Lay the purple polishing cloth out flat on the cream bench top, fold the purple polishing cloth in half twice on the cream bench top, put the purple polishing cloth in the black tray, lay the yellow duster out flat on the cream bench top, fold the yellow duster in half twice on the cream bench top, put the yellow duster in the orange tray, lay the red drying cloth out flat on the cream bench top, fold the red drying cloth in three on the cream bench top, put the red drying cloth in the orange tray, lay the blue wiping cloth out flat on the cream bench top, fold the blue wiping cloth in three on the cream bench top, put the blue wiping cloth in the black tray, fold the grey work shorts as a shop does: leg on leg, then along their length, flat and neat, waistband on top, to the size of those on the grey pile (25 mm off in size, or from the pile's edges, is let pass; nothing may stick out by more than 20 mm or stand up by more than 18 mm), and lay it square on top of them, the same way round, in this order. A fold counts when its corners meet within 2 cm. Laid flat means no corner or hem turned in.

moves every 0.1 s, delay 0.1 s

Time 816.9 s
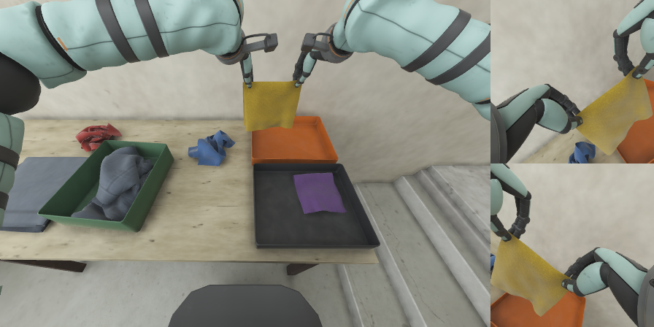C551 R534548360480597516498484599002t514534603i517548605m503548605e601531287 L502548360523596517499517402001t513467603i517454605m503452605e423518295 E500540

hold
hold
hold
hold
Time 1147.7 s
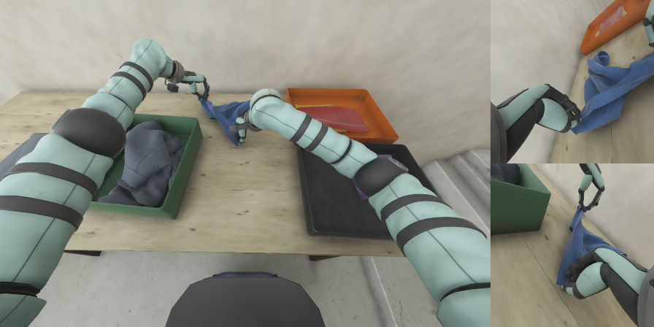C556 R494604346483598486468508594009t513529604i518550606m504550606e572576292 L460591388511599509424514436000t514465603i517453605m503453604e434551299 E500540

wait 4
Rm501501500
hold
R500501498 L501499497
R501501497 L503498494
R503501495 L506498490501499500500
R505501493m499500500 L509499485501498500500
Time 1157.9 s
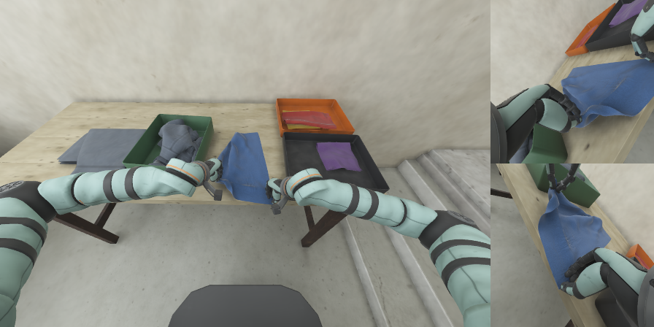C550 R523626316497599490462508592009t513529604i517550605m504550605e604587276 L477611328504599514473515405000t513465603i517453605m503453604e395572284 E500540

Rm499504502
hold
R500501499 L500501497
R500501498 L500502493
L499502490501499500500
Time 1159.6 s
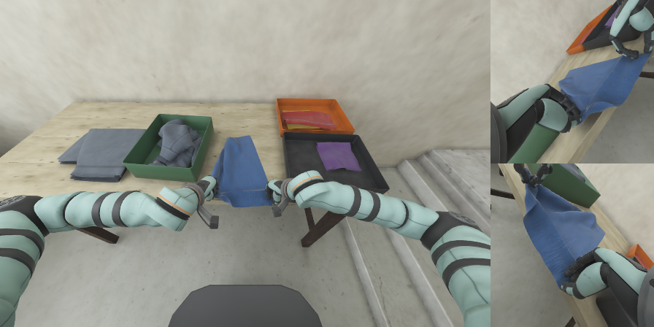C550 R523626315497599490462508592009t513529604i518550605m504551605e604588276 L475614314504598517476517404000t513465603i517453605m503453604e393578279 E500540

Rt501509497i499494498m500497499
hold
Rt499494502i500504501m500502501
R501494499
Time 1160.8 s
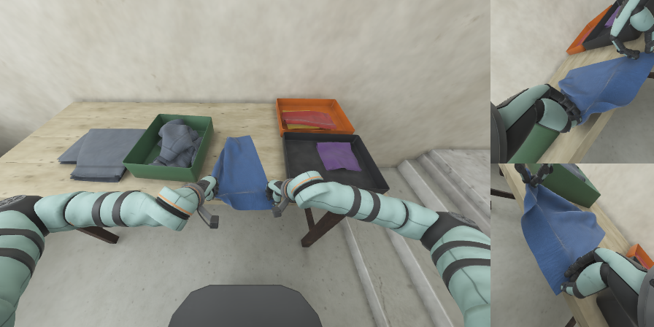C550 R523626314496599491462507592011t513527605i518551606m504551605e604588275 L475614314504599517476517404000t513465603i517453605m503453604e393578279 E500540

R500494497512500503500t500483500i500518499m500522499
R499491495515500504500t500483500i499515500m500516500
R499491495516500504500m500507500
R500492496516500504500
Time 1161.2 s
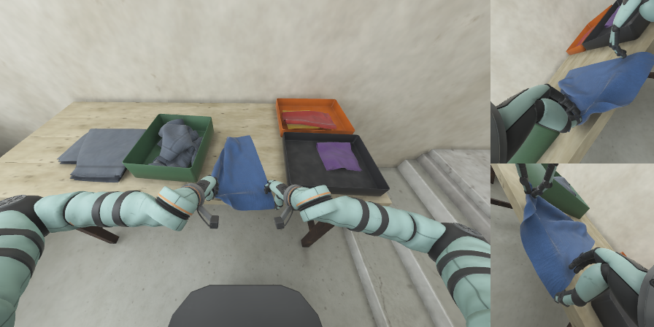C550 R522622314491599513462485591055t512506605i518573605m503575605e607592269 L475614314504598517476517404000t513465603i517453605m503453604e392578279 E500540

R500492496517500504500i500501500
R499492495517500505500
R499495494516500505500
R498500494516500505500
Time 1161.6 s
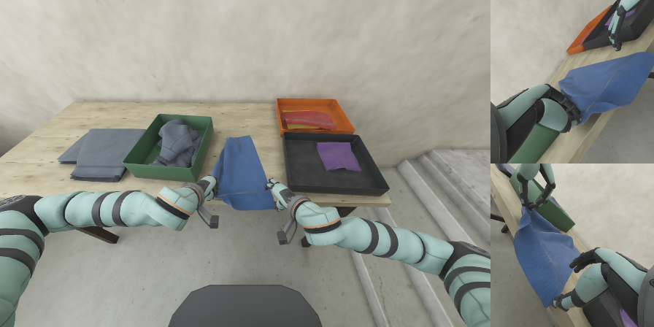C550 R522618313485593534463463585058t513504605i517574605m503574605e609595262 L475614314504599517476517404000t513465603i517453605m503453604e392578279 E500540

R497504493516500506500e504511477
R497507492516499507500
R497509492516499507500
R497509492516499507500
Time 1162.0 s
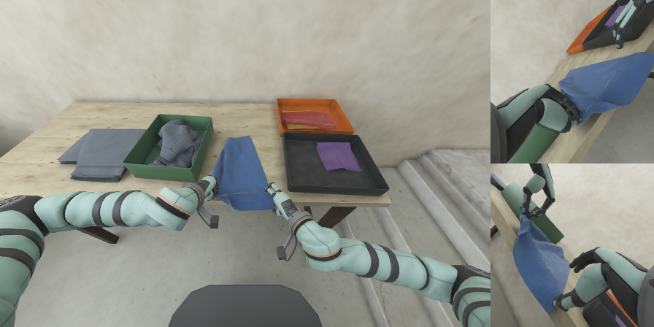C550 R521619311476581554468441574058t513504605i517574605m503574605e611600252 L475614314504599517476517404000t513465603i517453605m503453604e392578279 E500540

R497509492515500507500e498512478
R497511493513500506500
R498515498508499503500
R499516504
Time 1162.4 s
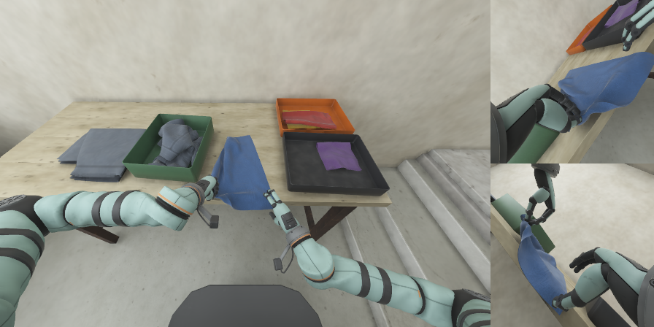C550 R519623309469565569473424560058t513504605i518574605m503574605e610605242 L475614314504599517476517404000t513465603i517453605m503453604e393578279 E500540

R500509510
R501502514
R501498515
R501497513
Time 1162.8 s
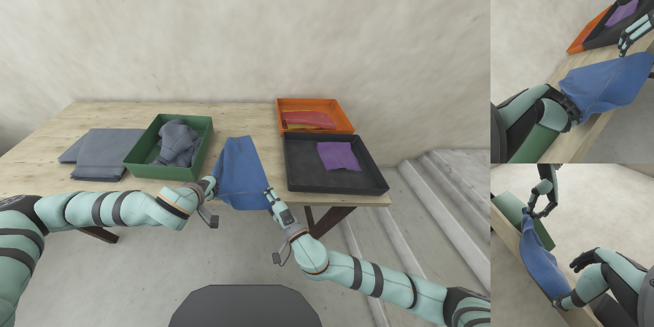C550 R519625314469565570473424559058t513504605i517574605m503574605e608606243 L475614314504599517476517404000t513465603i517453605m503453604e393577279 E500540

R500496507
R500497502
R500498500
hold
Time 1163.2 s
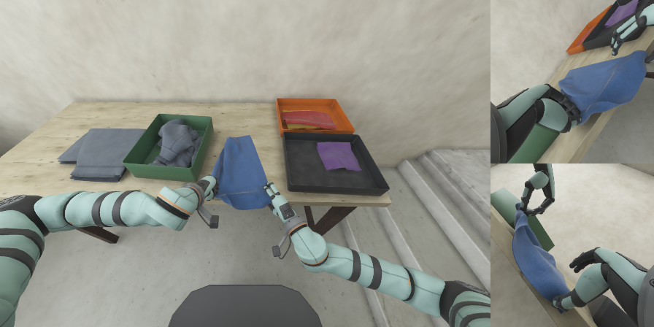C550 R519624317469565570473424559058t513504605i517574605m503574605e608606246 L475614314504599517476517404000t513465603i517453605m503453604e393578279 E500540

hold
hold
R500502496
R499503493
R498504490
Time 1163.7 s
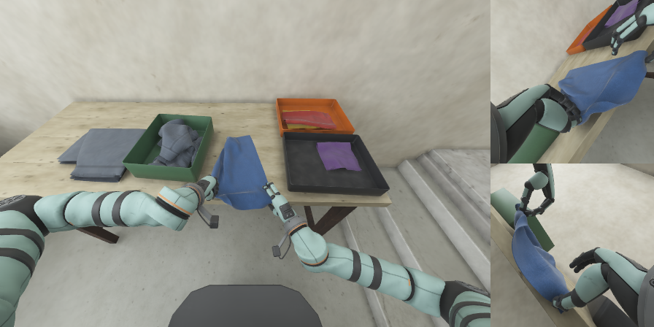C550 R519624316469565570473424559058t513504605i518574605m503574605e608606245 L475614314504599517476517404000t513465603i517453605m503453604e393577279 E500540

R498505489e500501495
R499508492
R500511496
R501512499
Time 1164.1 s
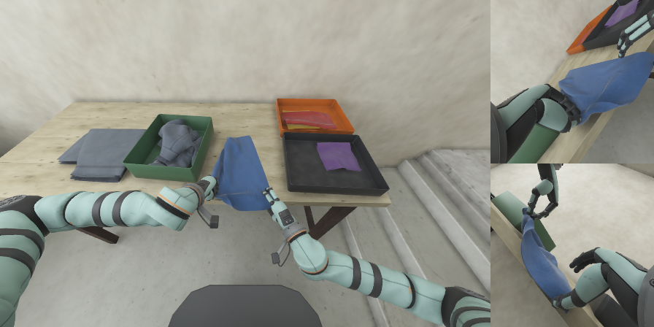C550 R518626313469565570473424559058t513504605i517574605m503574605e608607243 L475614314504598517476517404000t513465603i517453605m503453604e393578279 E500540

R501512502
R499509505
R499505508
R500501508
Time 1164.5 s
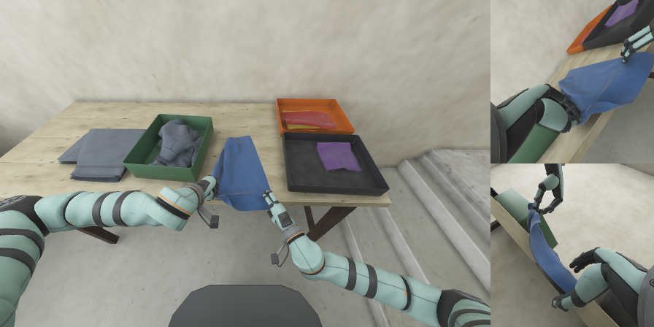C550 R518631314469565570473424559058t513504605i517574605m503574605e606608243 L475614314504599517476517404000t513465603i517453605m503453604e392578279 E500540

R500500506
hold
hold
hold
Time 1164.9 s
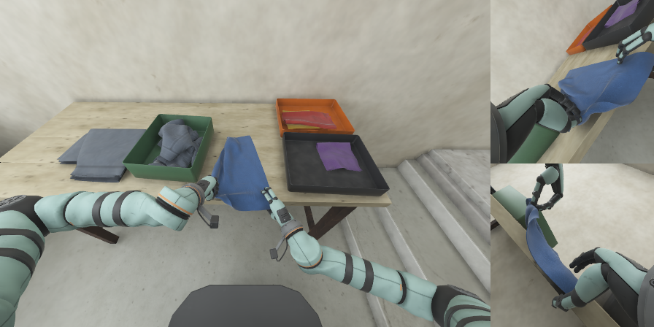C550 R518631317469565570473424559058t513504605i517574605m503574605e606608244 L475614314504599517476517404000t513465603i517453605m503453604e393578279 E500540

R501496500e503497504
R501491500
R500489500
R500489499501500501500
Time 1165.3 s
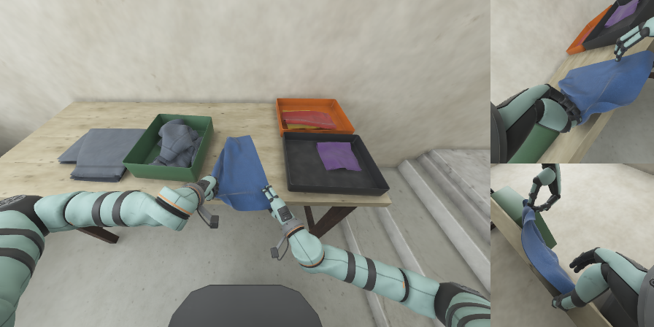C550 R519628317469565570473424559058t513504605i517574605m503574605e607607245 L475614314504599517476517404000t513465603i517453605m503453604e393578279 E500540

R501489499
R501490499
R500494499
hold
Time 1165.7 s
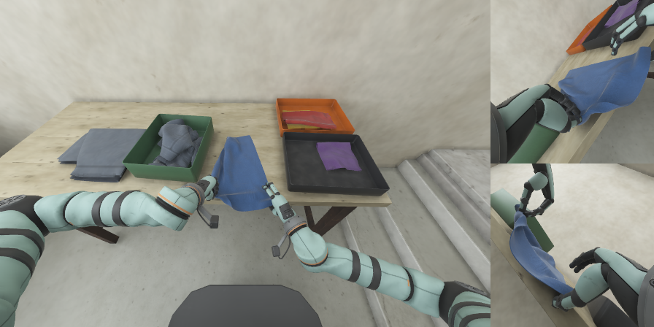C550 R519623317469564570474423558058t513504605i517574605m503574605e608606246 L475614314504598517476517404000t513465603i517453605m503453604e393578279 E500540

hold
hold
R501505497t500505500i500494500m500494500
R501509495t500511500i500488500m500489500
R501510495t500511500i500488500m500488500e500500498
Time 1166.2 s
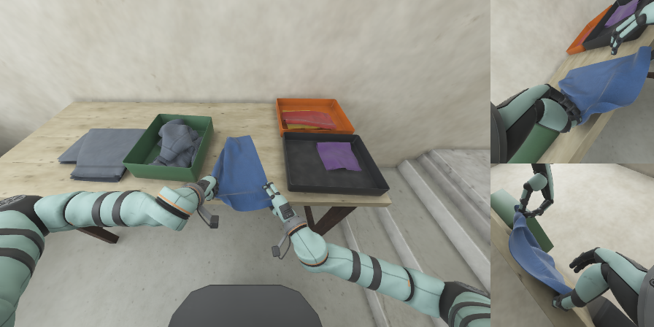C550 R519624317468564570474423558056t513505605i517573605m503573605e608606245 L475614314504599517476517404000t513465603i517453605m503453604e393578279 E500540

R501511495500500499500t500510500i500489500m500489500
R500511495t500508500i500495500m500495500
R500510495t500503500i500497500m500496500
R500507496t500500499m500499500
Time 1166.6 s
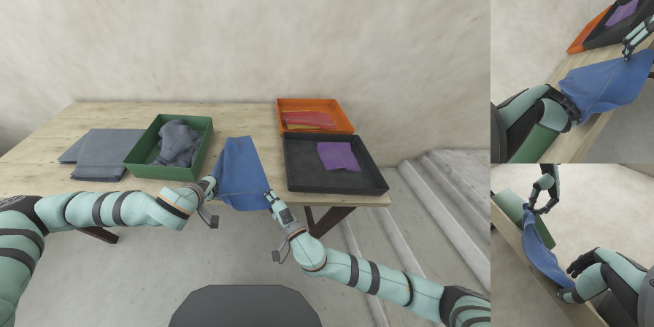C550 R519628315469564570473423558029t513517605i517559605m504560605e607607244 L475614314504599517476517404000t513465603i517453605m503453604e392578279 E500540

R500503498t500504499i500496500m500498500
Rt500502500i500499500m500499500
Rt500503500i500498500
Rt501508499i500495499m500497499
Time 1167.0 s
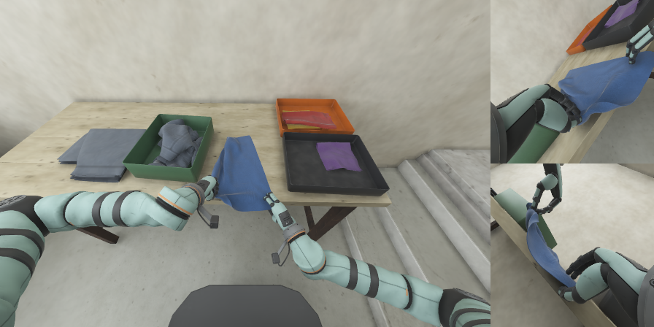C550 R519630314469564570473423558024t513520604i517557605m504558605e607607243 L475614314504599517476517404000t513465603i517453605m503453604e393578279 E500540

R501499499t501512497i500492498m500495499
R501498499499500500500i500492498m500495499
R502498498t500507498m500496499
R502497498i500495499
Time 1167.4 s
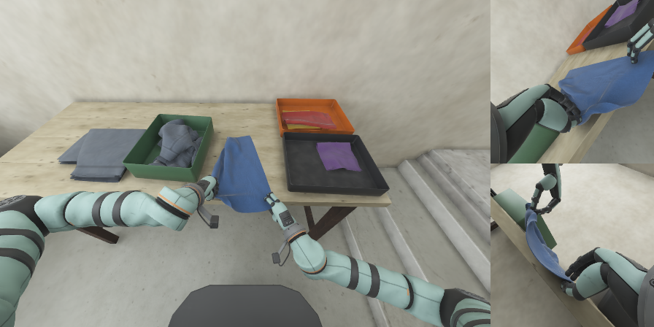C550 R519629314469565570473424559009t514530602i518551604m504553604e608607243 L475614314504598517476517404000t513465603i517453605m503453604e393578279 E500540

R501497497t500503500m500498500
R501497496i500497500m500498500
R501498497t500503500m500497500
Ri500497499m500497500
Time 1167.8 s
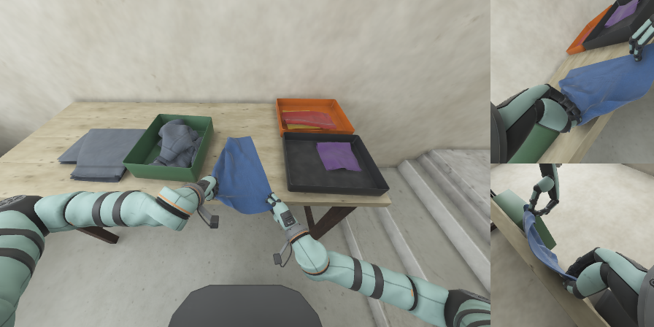C550 R520628313469565569473424559002t514534602i518547604m504550604e609606242 L475614314504599517476517404000t513465603i517453605m503453604e393578279 E500540

R500500499t500504499i500496499m500497500
hold
Rt500504499i499495499m500498500
Rt500505499
Rm500498499
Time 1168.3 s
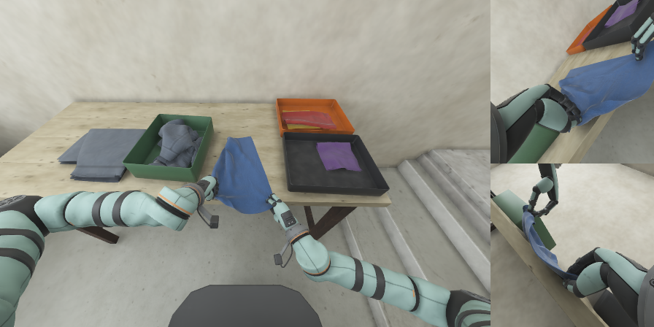C550 R520627313469565569473424559000t513534603i517546604m504546604e609606242 L475614314504599517476517404000t513465603i517453605m503453604e393578279 E500540

R500501499t501506498i500494498
Rt501506498m500498500
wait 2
R500499499t501507498i500493498
R500493502499500500500 L500498501501500500500
R501486505497501499500m500498499 L500494504502501500500
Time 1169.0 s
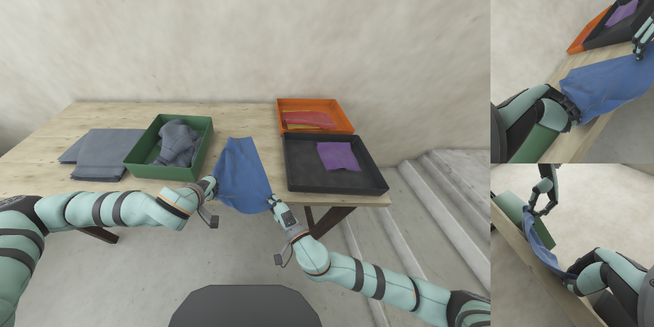C550 R520626313469565569473424559000t513535603i518546605m504545604e609606242 L475614314504598517476517404000t513465603i517453605m503453604e393578279 E500540

R502479509495502498500t501508497i499493497m500497499e504490517 L499490508503502499500
R503472512494502497500 L498487510503502499500
R503469513494502497500 L498485511504501499500
R503469513494502497500e502485526 L498484511504501499500
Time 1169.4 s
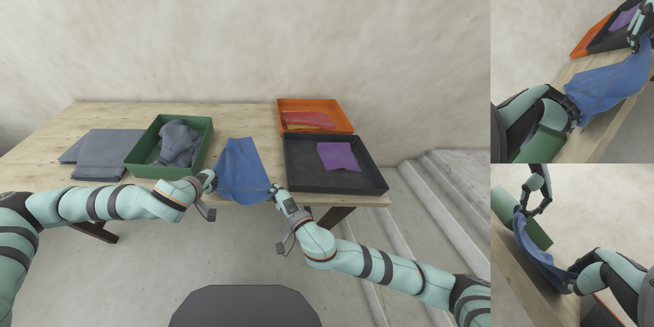C550 R521616317473571565472430566000t513535603i518545605m503544604e610602249 L475609318505598521474522406000t513465603i517453605m503453604e391575279 E500540

R503470512495501498500 L498480512505501498500
R503470512496501498500 L498475512505501498500
R503469513496502498500e501482524 L500472511505501499500
R503469513496501499500 L500472510505501499500
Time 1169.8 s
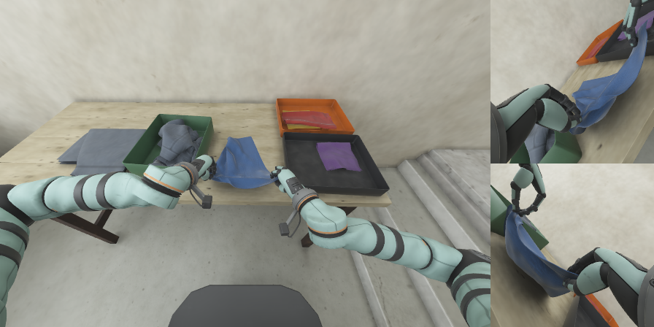C550 R523602323477577560471436571000t513535603i518545605m503544604e611596259 L474598324508596528474529408000t513465603i517453605m503453604e390569280 E500540

R503469513496501499500 L500473510506501498500
R503469513496501498500 L501474511506501498500
R503468513497501498500e499475524 L501473512505501499500
R503468512497501499500 L501472511505501499500
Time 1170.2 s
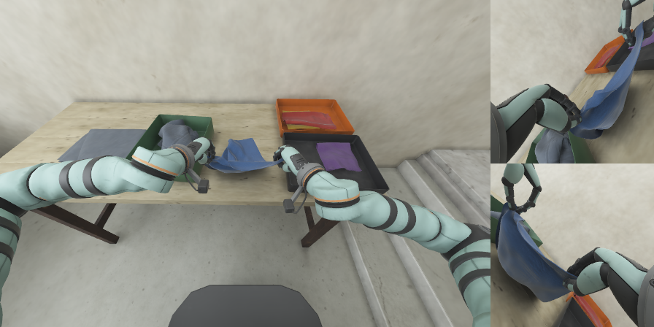C550 R524589329479581555471441576000t513535603i518545605m503544604e611587269 L474586330510593535473537411000t513465603i517453605m503453604e389564281 E500540

R502468508497501499500 L501471506505501498500e499482503
R502468503499501499500 L500469501505501498500
R502466499501501500500 L499468498505500499500
R501465498 L499467497504500499500
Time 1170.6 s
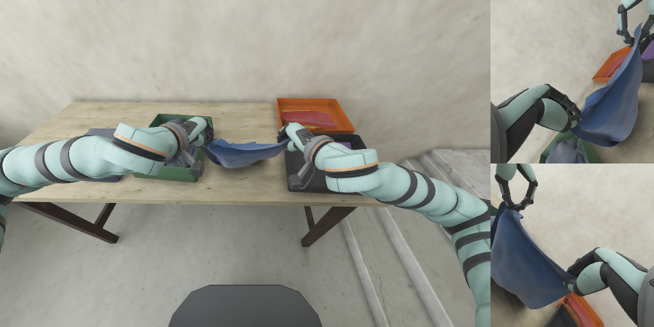C550 R525573332481583553471444578000t513535603i518545605m503544604e610576277 L475572332513590542473544414000t513465603i517453605m503453604e389556282 E500540

R502466498501501500500 L500467498504500499500
R502466497e499473510 L500467499505500499500
R502467497500501501500 L500467498504500499500
R502468497501501501500 L499466497504500498500
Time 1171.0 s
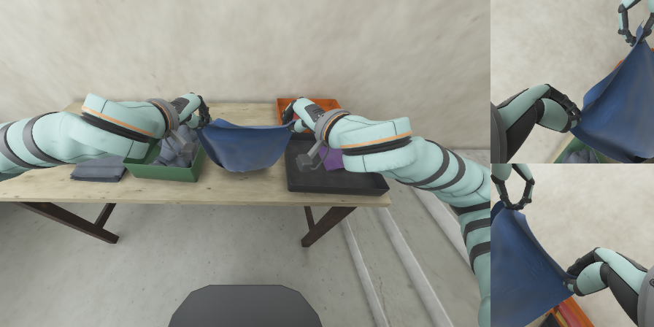C550 R526558332481582554472443577000t513535603i518545605m503544604e609566282 L475557332515587547473549417000t513465603i517453605m503453604e389548283 E500540

R501469497501501500500 L499467496504500498500
R500468498 L500467496504500499500
R500467497501501500500 L500466496505500499500
R501467497 L500467496505500499500
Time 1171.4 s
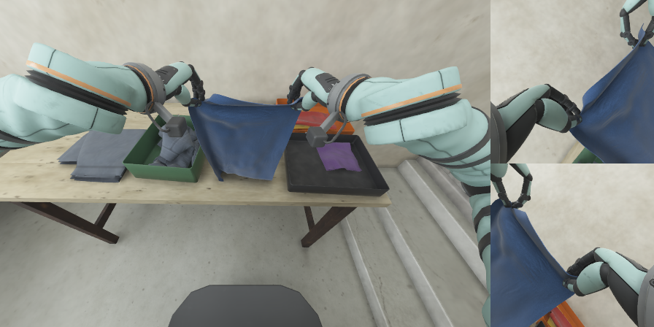C550 R526544331482582555474442577000t513535603i518545605m503544604e608556286 L475542331516584552474555420000t513465603i517453605m503453604e389540283 E500540

R501473497 L500474497503500499500
R502482498501501500500 L500482498502500499500
R502492499 L500490498
R501498499
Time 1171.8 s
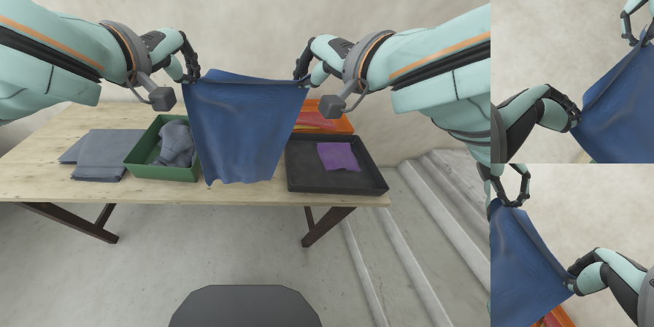C550 R526533330482581556475441577000t513535603i518545605m503544604e607547288 L475531330518581556475559423000t513465603i517453605m503453604e390534283 E500540

hold
L499501499
hold
B494500500
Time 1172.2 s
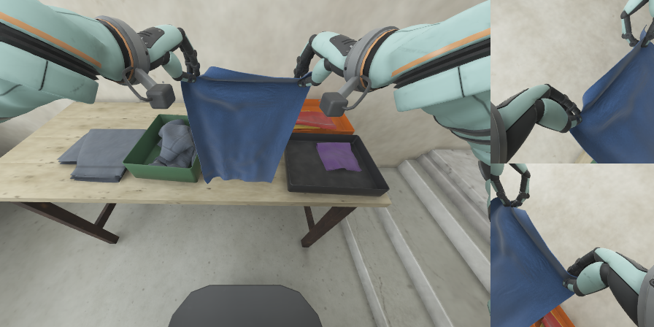C550 R526533330482581556475441577000t513535603i518545605m503544604e607546288 L475531330518581556475559423000t513465603i517453605m503453604e390534283 E500540

B480500500
B465500500
B456500500
B455500500
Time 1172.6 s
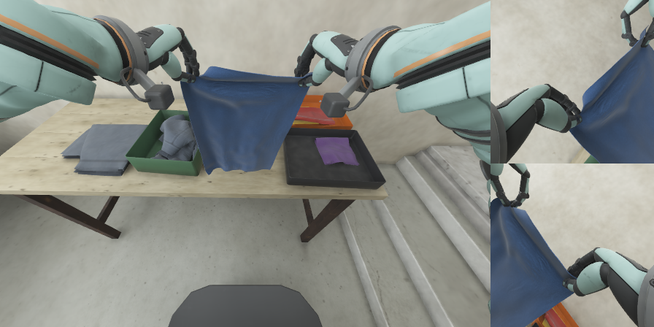C550 R526533329482581556475441577000t513535603i518545605m503544604e607545288 L475531329518581556475559423000t513465603i517453605m503453604e390533283 E500540

B462500501
B477500501
hold
hold
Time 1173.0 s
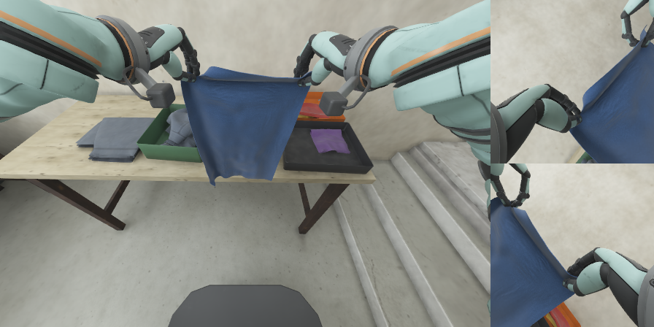C550 R526532331482581556475441576000t513535603i518545605m503544604e607546290 L475530331518580557475559423000t513465603i517453605m503453604e390534285 E500540

hold
hold
hold
hold
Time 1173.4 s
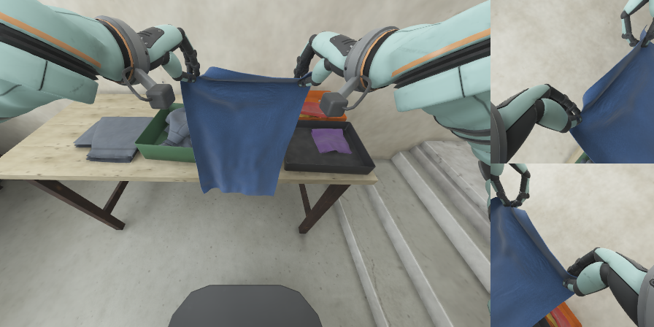C550 R526533330482581556475441577000t513535603i518545605m503544604e607546287 L475531330518581556475559423000t513465603i517453605m503453604e390534283 E500540

hold
hold
hold
hold
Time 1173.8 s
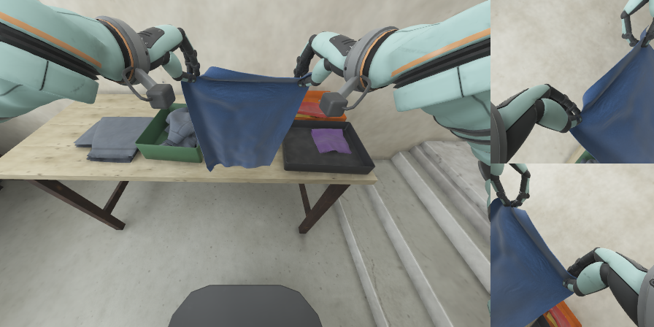C550 R526533330482581556475441577000t513535603i518545605m503544604e607546287 L475531330518581556475559423000t513465603i517453605m503453604e390534283 E500540

R500500498 L500500498
hold
hold
hold
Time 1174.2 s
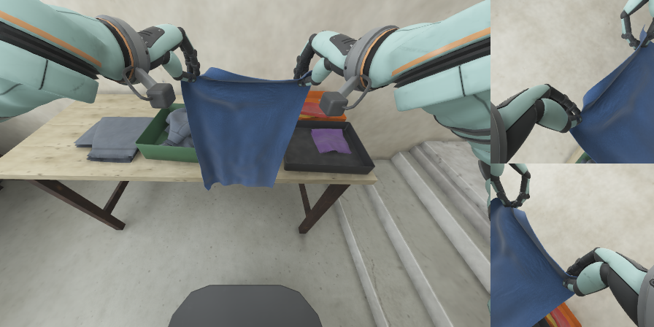C550 R526533330482581556475441577000t513535603i518545605m503544604e607546288 L475531330518581556475559423000t513465603i517453605m503453604e390534283 E500540

hold
hold
hold
hold
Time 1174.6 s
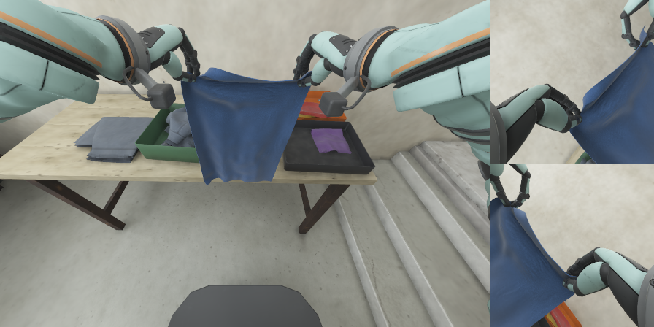C550 R526533330482581556475441577000t513535603i518545605m503544604e607546288 L475531330518581556475559423000t513465603i517453605m503453604e390534283 E500540

hold
hold
hold
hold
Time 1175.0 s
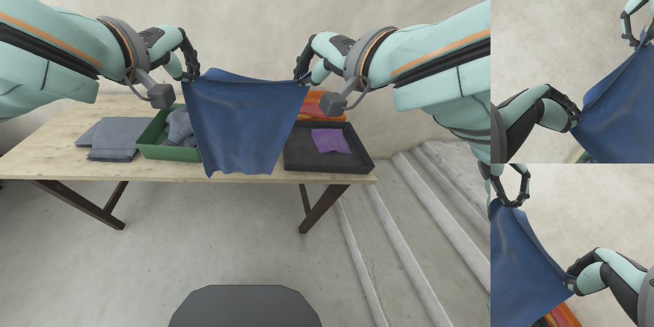C550 R526533330482581556475441577000t513535603i518545605m503544604e607546288 L475531330518581556475559423000t513465603i517453605m503453604e390534283 E500540

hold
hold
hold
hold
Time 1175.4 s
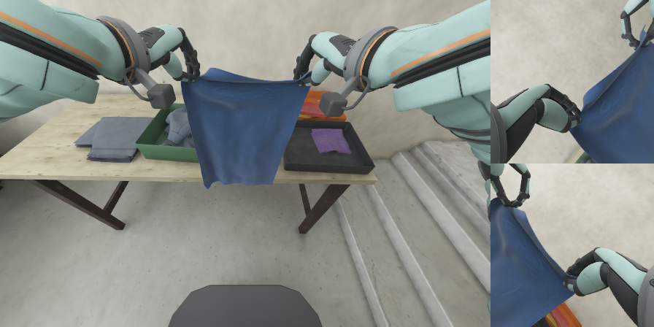C550 R526533330482581556475441577000t513535603i518545605m503544604e607546288 L475531330518581556475559423000t513465603i517453605m503453604e390534283 E500540

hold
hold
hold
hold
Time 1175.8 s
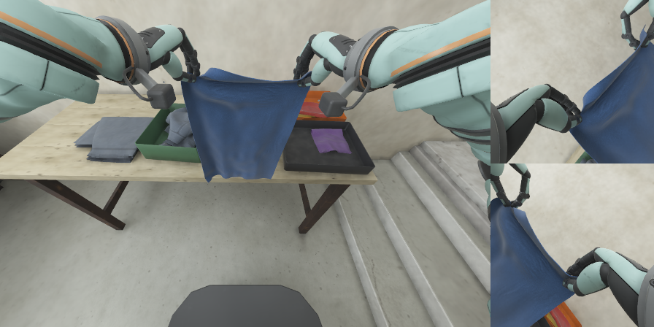C550 R526533330482581556475441577000t513535603i518545605m503544604e607546288 L475531330518581556475559423000t513465603i517453605m503453604e390534283 E500540

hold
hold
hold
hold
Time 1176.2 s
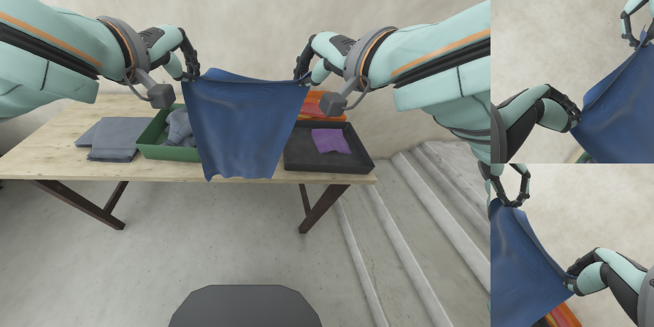C550 R526533330482581556475441577000t513535603i518545605m503544604e607546288 L475531330518581556475559423000t513465603i517453605m503453604e390534283 E500540

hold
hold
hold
R501506499 L500507499
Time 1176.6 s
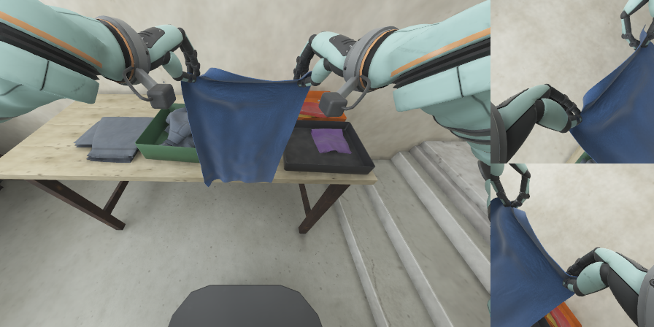C550 R526533330482581556475441577000t513535603i518545605m503544604e607546288 L475531330518581556475559423000t513465603i517453605m503453604e390534283 E500540

R501513499499500500500 L500514499499500500500
R501520500498500499500 L501521498498500501500
R500526501497500499500 L502527498498500501500
R500528501497500499500 L501530499498500501500
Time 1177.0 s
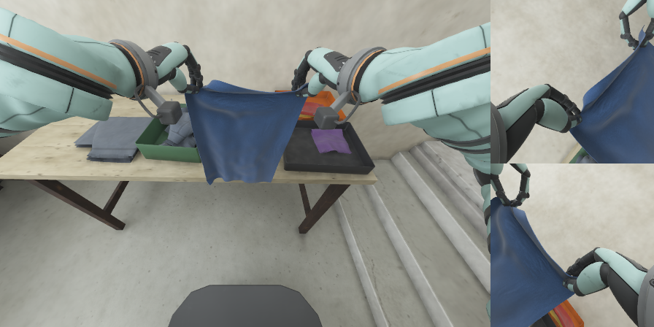C550 R527540331483582554474443578000t513535603i518545605m503544604e607549287 L476538330517582555475557422000t513465603i517453605m503453604e390537283 E500540

R500527500498500499500 L501529499497500501500
R500527500498500499500 L501529500497500501500
R499527502497500499500 L501528502497500501500
R499527507496500498500 L501527507496500502500
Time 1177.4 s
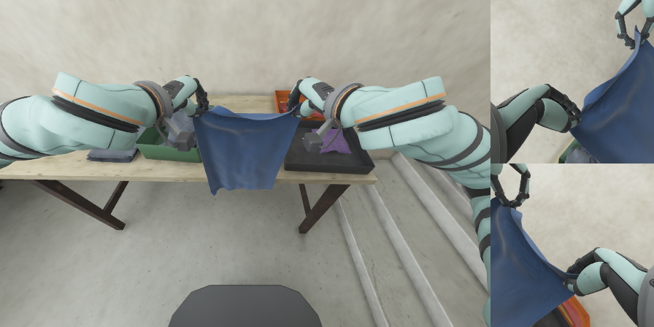C550 R526552331484584551474446580000t513535603i518545605m503544604e608556286 L476551330516584551474554420000t513465603i517453605m503453604e390543284 E500540

R499527512495501498500 L501526512495499502500
R500526514494501498500 L501526514495499501500
R500526514494501498500 L500526514495500501500
R500525513495501499500 L499525514494499502500
